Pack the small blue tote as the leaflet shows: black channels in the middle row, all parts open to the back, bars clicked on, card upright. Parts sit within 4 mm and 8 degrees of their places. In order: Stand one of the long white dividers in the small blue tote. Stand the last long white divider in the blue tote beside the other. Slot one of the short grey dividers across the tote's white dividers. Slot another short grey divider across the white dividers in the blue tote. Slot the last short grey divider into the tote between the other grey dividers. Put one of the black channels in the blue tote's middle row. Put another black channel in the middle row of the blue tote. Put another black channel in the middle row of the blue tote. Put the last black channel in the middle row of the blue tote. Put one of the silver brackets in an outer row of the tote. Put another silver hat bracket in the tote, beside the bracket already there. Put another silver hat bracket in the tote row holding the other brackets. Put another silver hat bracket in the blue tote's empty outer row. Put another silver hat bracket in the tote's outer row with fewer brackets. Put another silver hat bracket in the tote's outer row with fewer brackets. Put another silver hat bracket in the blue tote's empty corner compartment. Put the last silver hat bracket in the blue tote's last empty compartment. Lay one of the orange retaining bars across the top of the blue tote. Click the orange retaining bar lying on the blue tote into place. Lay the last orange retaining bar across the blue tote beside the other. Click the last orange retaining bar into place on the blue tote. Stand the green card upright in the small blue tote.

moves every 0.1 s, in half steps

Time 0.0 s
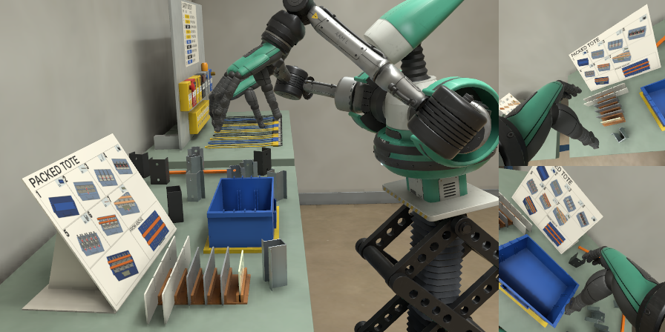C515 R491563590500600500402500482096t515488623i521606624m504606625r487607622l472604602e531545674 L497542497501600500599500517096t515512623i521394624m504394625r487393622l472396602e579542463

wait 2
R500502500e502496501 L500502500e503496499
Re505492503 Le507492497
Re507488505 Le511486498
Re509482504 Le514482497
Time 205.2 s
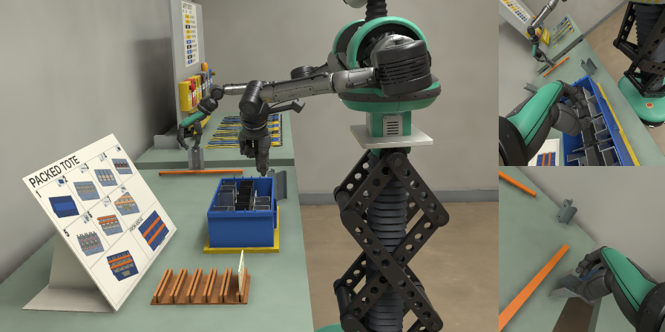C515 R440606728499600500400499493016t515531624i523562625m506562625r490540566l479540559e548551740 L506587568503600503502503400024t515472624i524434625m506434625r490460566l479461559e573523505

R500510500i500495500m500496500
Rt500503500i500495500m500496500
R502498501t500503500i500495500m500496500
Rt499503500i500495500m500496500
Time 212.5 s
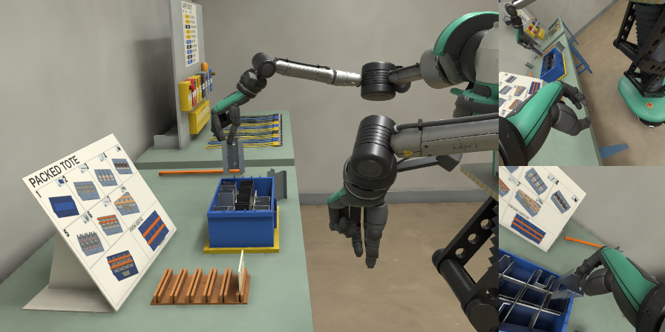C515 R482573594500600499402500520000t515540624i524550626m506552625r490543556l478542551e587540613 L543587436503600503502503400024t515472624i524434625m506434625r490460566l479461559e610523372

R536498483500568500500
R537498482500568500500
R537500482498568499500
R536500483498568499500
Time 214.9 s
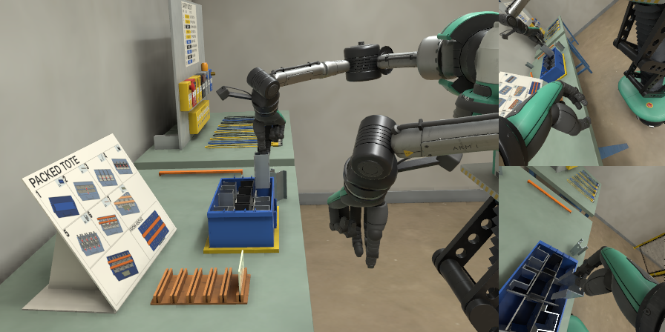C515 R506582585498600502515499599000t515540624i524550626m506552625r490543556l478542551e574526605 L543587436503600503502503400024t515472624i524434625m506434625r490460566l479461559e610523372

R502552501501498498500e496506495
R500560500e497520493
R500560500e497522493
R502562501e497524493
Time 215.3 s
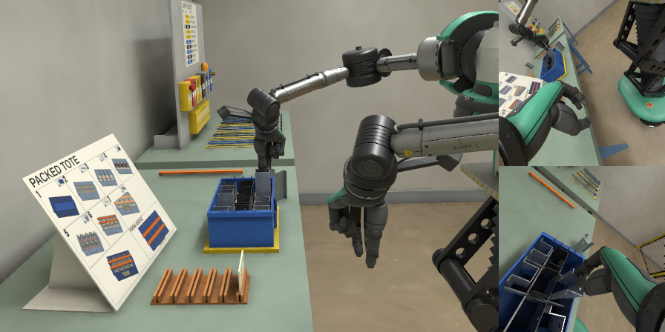C515 R506594584499600502514498599000t515540624i524550626m506552625r490543556l478542551e573529603 L543587436503600503502503400024t515472624i524434625m506434625r490460566l479461559e610523372

R500558500e497522493
R501550498
R501540498
R502528501
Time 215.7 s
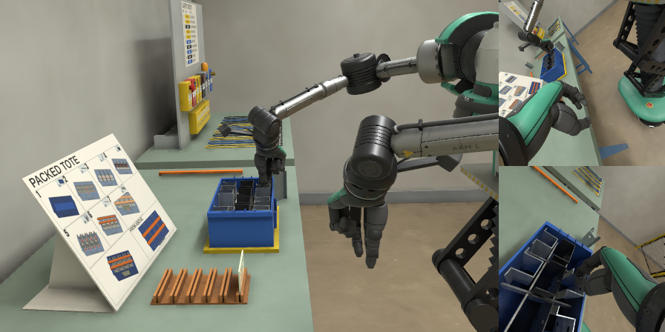C515 R506604584499600502514498599000t515540624i524550626m506552625r490543556l478542551e573533602 L543587436503600503502503400024t515472624i524434625m506434625r490460566l479461559e610523372

R502522501
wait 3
R500500500
hold
hold
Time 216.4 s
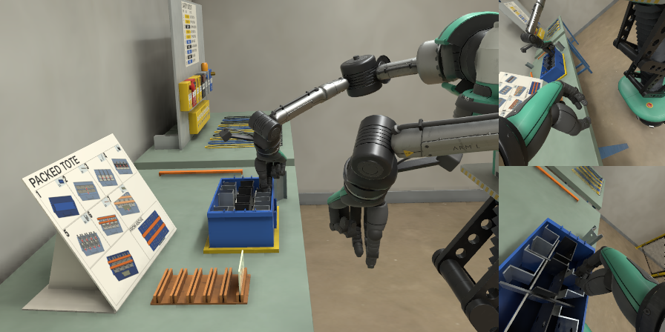C515 R506606585498600502514498599000t515540624i524550625m506552625r490543556l478542551e573535601 L543587436503600503502503400024t515472624i524434625m506434625r490460566l479461559e610523372

R500502500t504521492i497488495m499491496
Rt500499500i500499500m500499500
Ri499501500m500501500
Rt500499500i499502500m500502500
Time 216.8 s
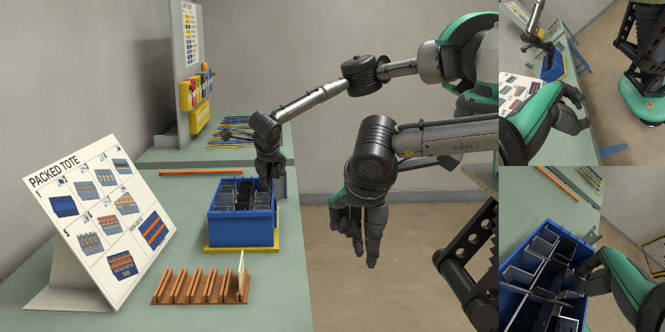C515 R506606585498600502514498599000t514537624i524551626m506553626r490543556l478542551e573535601 L543587436503600503502503400024t515472624i524434625m506434625r490460566l479461559e610523372

Rt500499500i500505501
Rt501499499i500505500m500503499
Rt501495499i501511499m500506499r500499504l501498502
R500498500t501495500i501511498m500507500l501497503
R500482500t500497501i501512499m501506501r500498507l500498505
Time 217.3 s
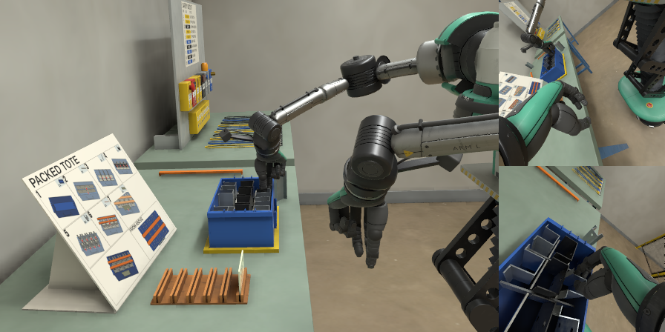C515 R506607584498600502514499599011t515533624i524558625m506559624r490542559l479540553e573535601 L543587436503600503502503400024t515472624i524434625m506434625r490460566l479461559e610523372

R500464500t500501501i500503500m501504501
R500458500t500502500r500501503l500500503
R500466500m500499500r500500502
R502480501r500500502l501500502
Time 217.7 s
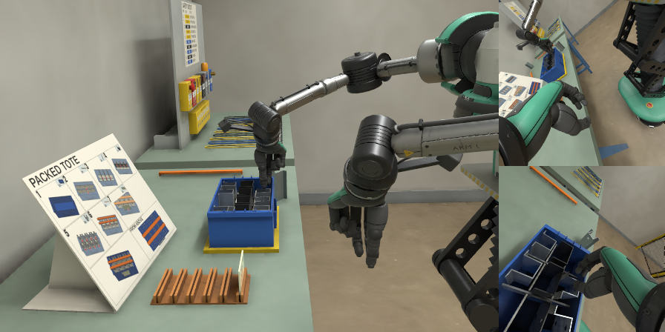C515 R506600584498600502514499599013t515533624i524561625m507562625r490542564l478539557e573533602 L543587436503600503502503400024t515472624i524434625m506434625r490460566l479461559e610523372

Rr500499502
Rl500500502
Rr500499501
Rl500500501
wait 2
R499478504500498500500t500494500i500506500m500506500
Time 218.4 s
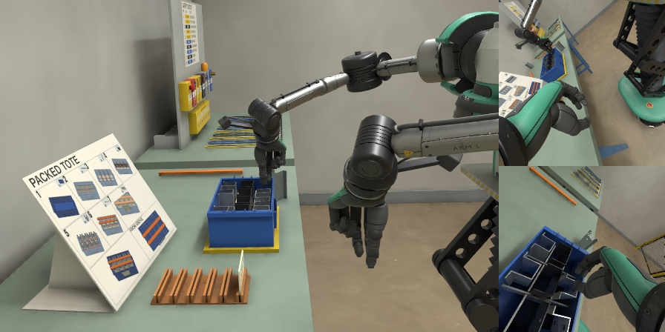C515 R506599585498600502514499599012t515534624i524561625m507561625r490540566l479539559e573532603 L543587436503600503502503400024t515472624i524434625m506434625r490460566l479461559e610523372

R501460513502492501500
R505456542504474501500e532466539
R509472572506456499500
R512486596506444499500t500499500
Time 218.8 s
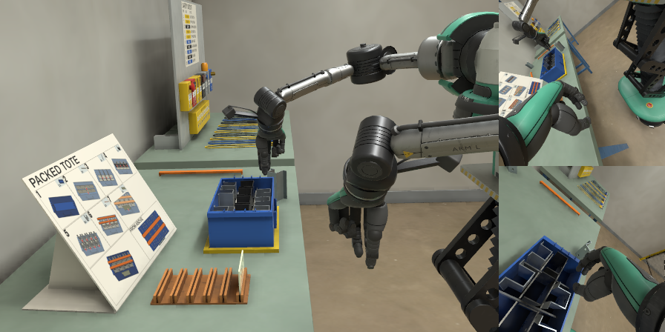C515 R507592592498600504498496600024t515528624i524566625m507567625r490540566l479539559e579527609 L543587436504600503502503400024t515472624i524434625m506434625r490460566l479461559e610523372

R513494601507440500500
R512500603507440500500
R512500600508438503500
R513500601508438503500
